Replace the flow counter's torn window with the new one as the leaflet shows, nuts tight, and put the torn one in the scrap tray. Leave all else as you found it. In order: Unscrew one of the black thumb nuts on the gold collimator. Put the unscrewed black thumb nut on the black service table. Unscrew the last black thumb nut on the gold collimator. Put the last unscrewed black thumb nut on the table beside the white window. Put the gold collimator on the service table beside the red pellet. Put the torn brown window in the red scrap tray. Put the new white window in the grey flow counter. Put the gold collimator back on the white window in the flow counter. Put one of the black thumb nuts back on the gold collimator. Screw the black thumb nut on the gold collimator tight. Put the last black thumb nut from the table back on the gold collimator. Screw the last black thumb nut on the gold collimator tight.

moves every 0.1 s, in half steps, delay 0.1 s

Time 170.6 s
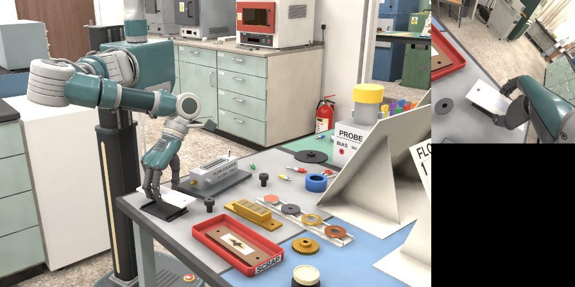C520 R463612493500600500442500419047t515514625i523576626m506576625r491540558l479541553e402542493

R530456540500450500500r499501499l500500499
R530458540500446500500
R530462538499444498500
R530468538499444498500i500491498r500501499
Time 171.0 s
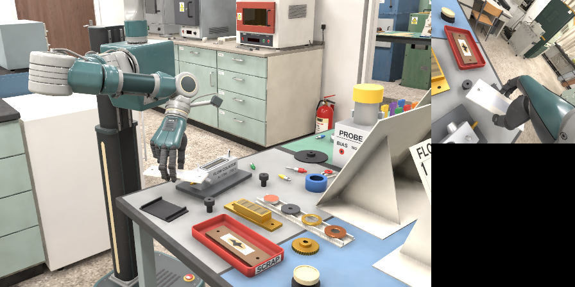C520 R469602501500600500474500403047t515514625i523576626m506576625r490542557l478542552e402537494

R530472538500444500500
R531476539500444500500
R533482543500446500500e492490502
R534486545500446500500e494490501
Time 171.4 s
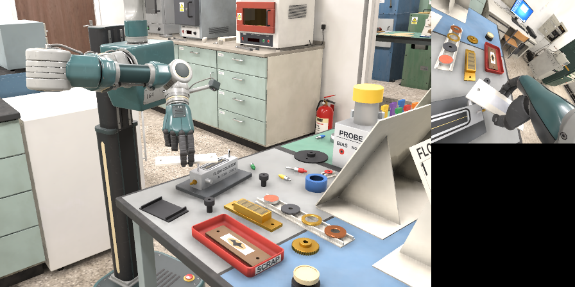C520 R476596509500600500516500401047t515514625i524576625m506576625r490542556l478542551e401535494

R536490546500446500500e496496500
R539498549502446499500e502500499
R540504550502448499500
R541508552499452498500
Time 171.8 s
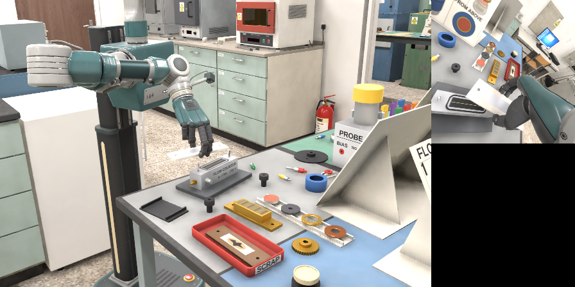C520 R484595518499600500554500416047t515514625i524576625m506576625r490542556l478542551e402533494

R537512548499464498500
R529518539502476499500
R519520523502488499500
R506518510
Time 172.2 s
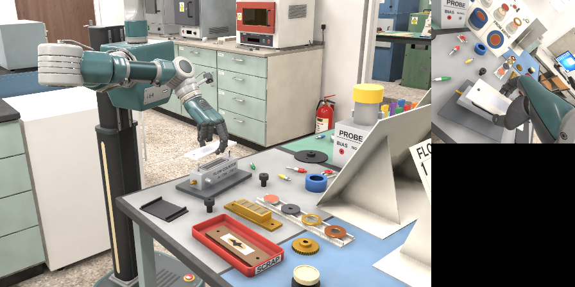C520 R492597528500600499576500434047t515514625i524576625m506576625r490542556l478542551e409533494

R500510504
R498504504
hold
hold
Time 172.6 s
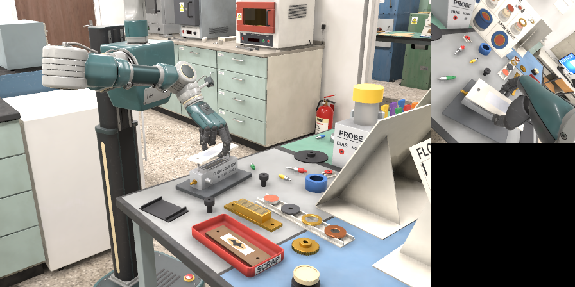C520 R493600529500600500577500436047t515514625i524576625m506576625r490542556l478542551e410534494

hold
hold
R501500502
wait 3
R499500503
R501502502
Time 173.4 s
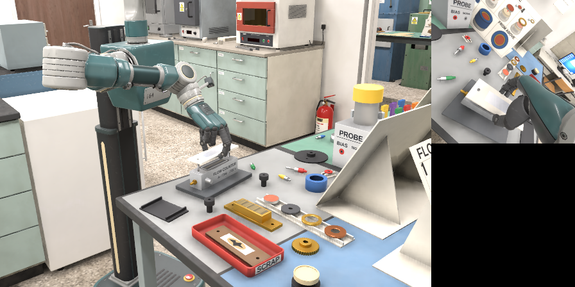C520 R493600529500600500576500436047t515514625i524576625m506576625r490542556l478542551e410534494

R503506501
R502508503
R500508504
R499506503
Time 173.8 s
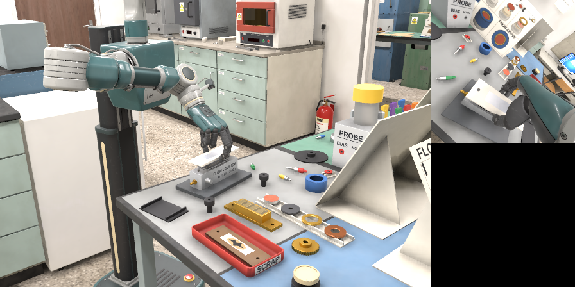C520 R494602529500600500577500436047t515514625i524576625m506576625r490542556l478542551e411535494

R499506503
R499506503
hold
hold
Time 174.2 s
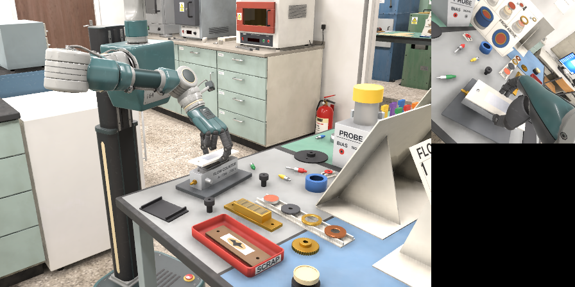C520 R494603529500600500576500436047t515514625i524576625m506576625r490542556l478542551e411536494

hold
R499500503500502500500
R498500504500504500500
R497498502
R498498501
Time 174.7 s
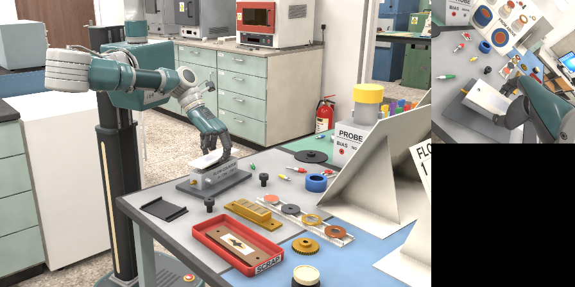C520 R493603529500600500575500434047t515514625i524576625m506576625r490542556l478542551e412536494

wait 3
R500498504
Rt503519497i498491499
R498500504
hold
R497500502
hold
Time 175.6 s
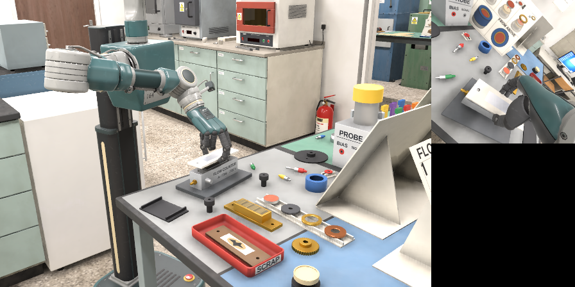C520 R493603529500600500575500434047t515515625i523577626m506577625r490542556l478542551e412536494

R498500501
hold
R499500503
hold
R501502502t501518497m500491498
hold
R499502503
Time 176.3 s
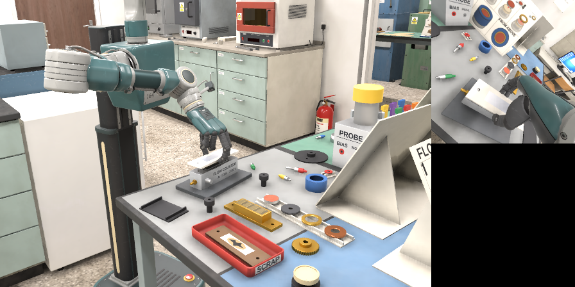C520 R493604529500600500576500435047t516515625i523576626m506577625r490542556l478542551e411536493

hold
hold
hold
R499500503
R501506502e503496501
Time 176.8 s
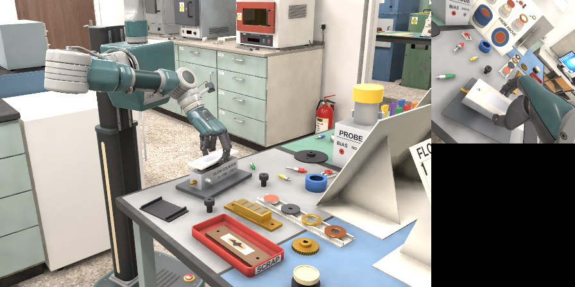C520 R493604529500600500575500434047t515514625i523576626m506576625r490542556l478542551e412536493

R501508502
R501508502
R499508503
R499508503
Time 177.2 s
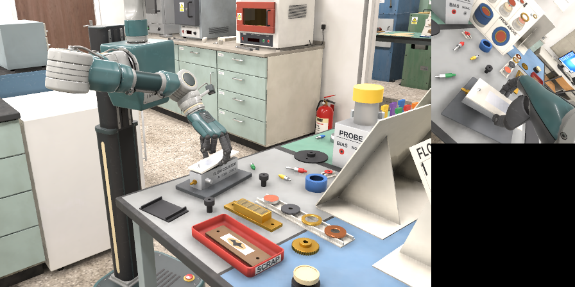C520 R493606529500600500576500434047t515514625i523576626m506576625r490542556l478542551e412536493

R499510503
R499510503
R499508503
R499508503
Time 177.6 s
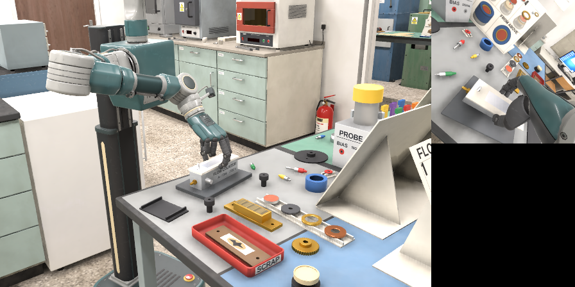C520 R493608529500600500575500434047t515514625i523576626m506576625r490542556l478542551e413537493

R499508503
R499498503
hold
hold
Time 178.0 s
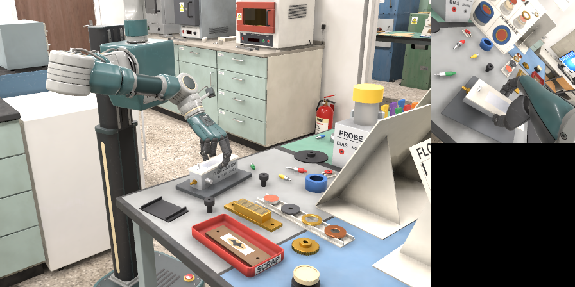C520 R493608529500600500575500434047t515514624i523576626m506576625r490542556l478542551e413537493

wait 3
Rt501510499i500495499m500495499
Rt500501500i500499500m500499500
Rt500499500i500501500m500501500
Rt500499500i500502500m500502500
Rt500498500i500502500m500502500
Rt500498500i500503500m500503500
Rt500493500i500508500m500508500r500498502l500499501
Ri500509500m500509500r500498506l500500503
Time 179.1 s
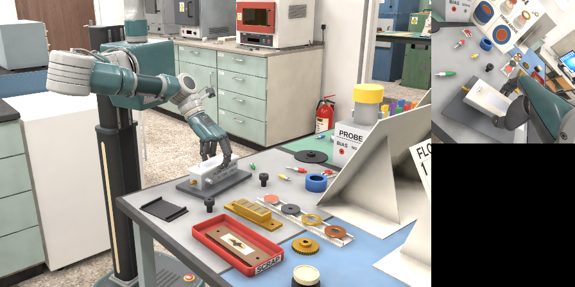C520 R493608529500600500575500434054t515511625i523580626m506580625r490542556l478542551e413537493

Rr500500505l500499503
Rr500500503l501498506
R500492500r500500502
R504474495500504500500r500500502l500500503
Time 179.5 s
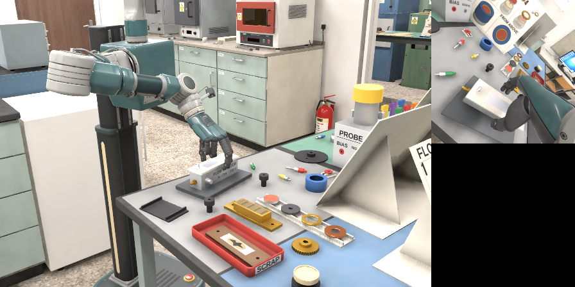C520 R493608529500600500575500434068t515505625i523588626m506588625r490541561l478539556e413537493

R510462482500512500500r500500502l500500502
R517460466500526500500r500500502
R522466456500540500500r500500502
R526476451498550501500r500500502
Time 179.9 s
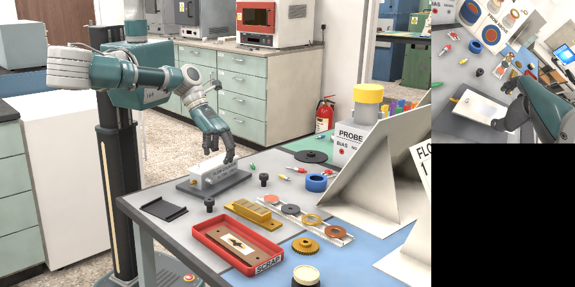C520 R496601523500600501565500424068t515505625i523588626m506588625r490541564l478539559e413534494

R525486449498554501500
R523496450500556500500r500499501e545490508
R521502454500558500500
R519508455497558499500
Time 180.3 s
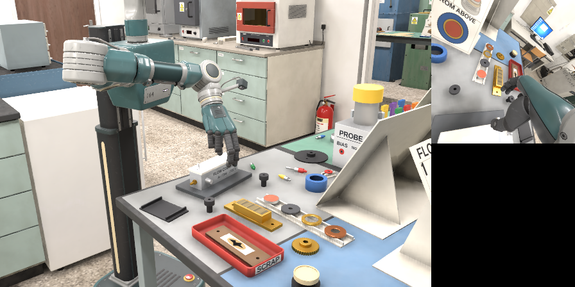C520 R501598511500600501530501405068t515505625i523588626m506588625r490540566l478539559e422532495

R520512457497558499500
R522516456498558501500
R523518458500558500500
R521520459500558500500
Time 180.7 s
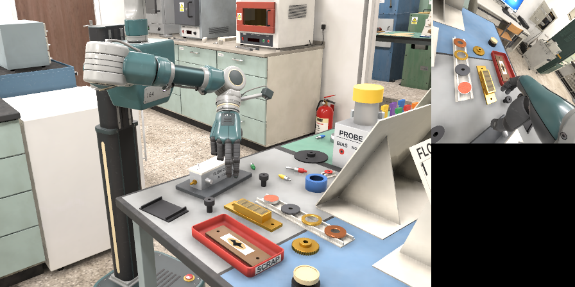C520 R506602501500600500486500401068t515505625i523588626m506588625r490540566l478539559e433533497

R520520457498556501500
R523522453498556501500
R523522450499554498500
R523522450499548498500
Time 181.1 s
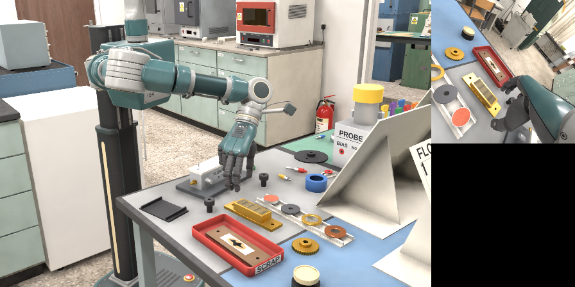C520 R511607491500600500446500416068t515505625i523588626m506588625r490540566l478539559e444538500

R522518456500538500500
R518514468498528501500
R511508479497516499500
R503504493499506498500
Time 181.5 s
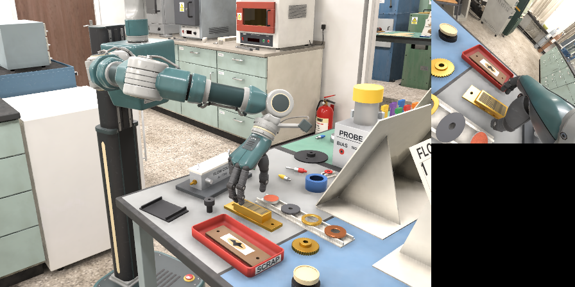C520 R515611482499600500426500433068t515505625i523588626m506588625r490540566l478539559e453543504

R500500500
hold
R499498503
R499506503t500504500i500496500m500495500
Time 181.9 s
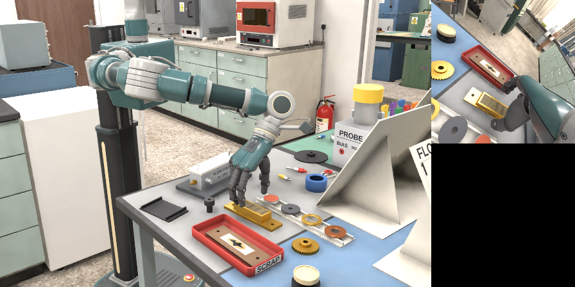C520 R516611481500600500425500434068t515505625i523588626m506588625r490540566l478539559e454544505

R498522501500498500500t500510500i500490500m500489500
R498534501t500502500i500499500m500499500
R498536501t500508500i500497500m500497500r500500499l501500499
R499528503t500502500i500497500m500497500r500501500l501500500
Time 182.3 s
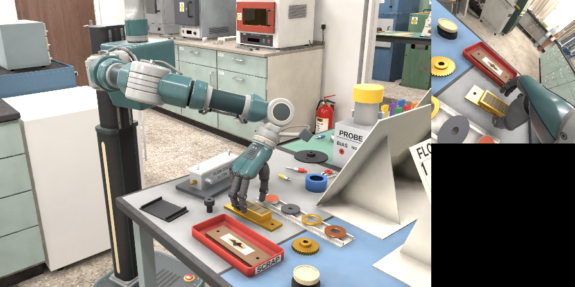C520 R516616481500600501426500433057t515510625i523583626m506582625r490540566l478539559e454546505

Rt500503500r500500501
R498502504t500499500i501500500m500499500r500500501l500500501
Rt500507499i500497499m500497499r500500499l500500499
Rt500501500i500498500m500499500r499500500l500500501
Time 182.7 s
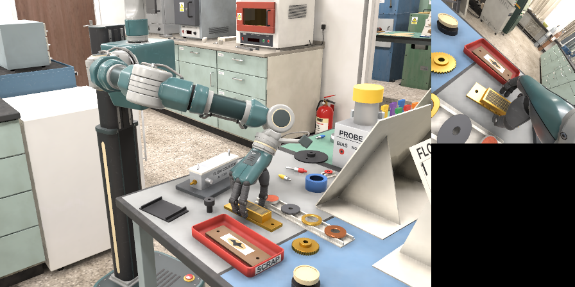C520 R516619481500600500426500433051t515513625i524580626m506579625r490540566l479539559e455548505

Rt500504500i500495500m500495500
Rt500504500i500496500m500496500l500500501
Ri500495500m500495500
Rt500504500i500495500m500495500r501500500
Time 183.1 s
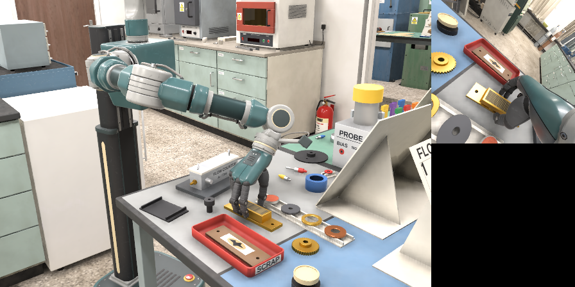C520 R516619481500600500426500433040t515519624i524574625m506574625r489540566l479539560e455548505

Rt500504500i500495500m500495500
Rt500504500i500495500m500495500
Rt500504500i500495500m500495500
Rt500501500i500499500m500499500
R499498503t501513497i499494499m500494498r500500498l500500498
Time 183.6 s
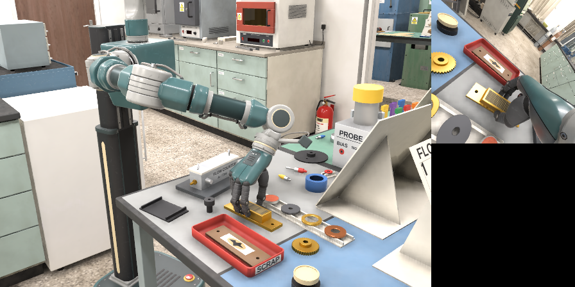C520 R515619481500600500426500433031t515522625i524568626m506568626r490540566l479539560e455548505

Rt502527492i498488496m499488495r500500497
Rt504535487i498483495m499484493l501500497
Ri498484494m499484493r500500497
Rt504535487i498482494m500482493r500500497l501501497
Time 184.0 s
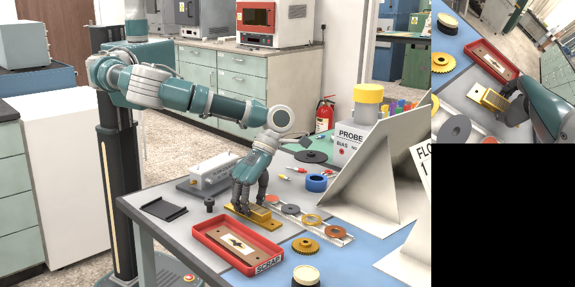C520 R516619481500600500426500433028t515525624i523568625m506568625r491540564l479539557e455548505

hold
Rr500500497l500500498
Rl500500498
R499488503r499500497l500500498
R499468506
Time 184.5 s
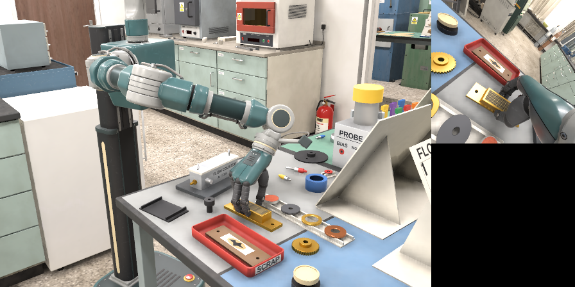C520 R515619481500600500426500433028t515525624i523567625m507567625r491540560l479540554e455548505

R493448516497492499500r500501498l500501498
R486434534497478499500
R480436548500464500500
R475444551500452500500r499501499l500501499e452456483
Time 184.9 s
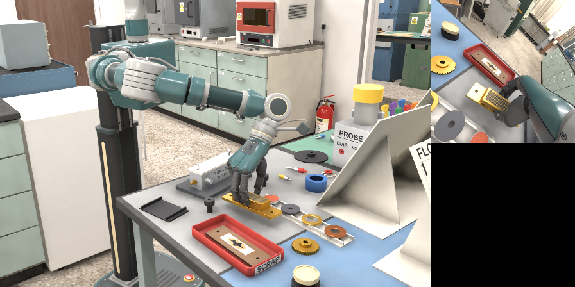C520 R514611484500600499431500428028t515524624i523567625m507567625r490541557l479541552e451543503

R475454551500446500500e450460484
R478458549501444502500e448468485
R482462547501442502500r500502499e449474487
R482466547500440500500e448478488
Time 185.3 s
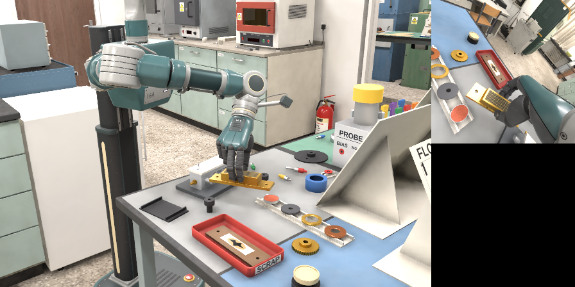C520 R509601494500600500463500407028t515524624i523567625m507567625r490541556l478542551e440534499

R479468546500440500500e445482487
R478470549500440500500e443488488
R477474550500442500500e443492488
R477478550500442500500e442496489
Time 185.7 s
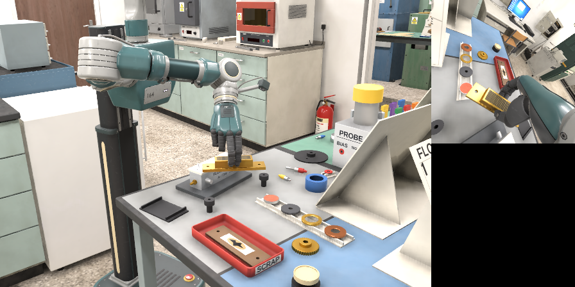C520 R505595504500600499508499400028t515524624i523567625m507567625r490543556l478542551e428530497

R475484551500442500500e441502492
R475490555501442502500e444508492
R473492559501444502500e446508493
R472492562500448500500e450508495
